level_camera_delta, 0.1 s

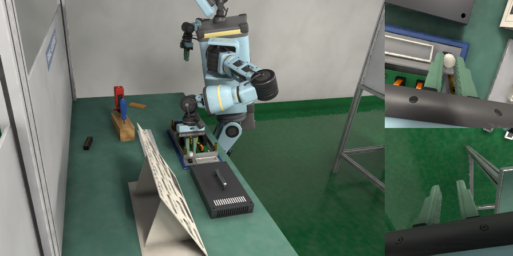R -6 624 2221, 0 100 -1, 38 -1 -93, 24. L 36 738 1190, 7 96 -26, -96 -1 -28, 17. Base. Camera 806, 3 46 89, 100 -6 0

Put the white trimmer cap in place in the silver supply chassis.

L499508503500500500483
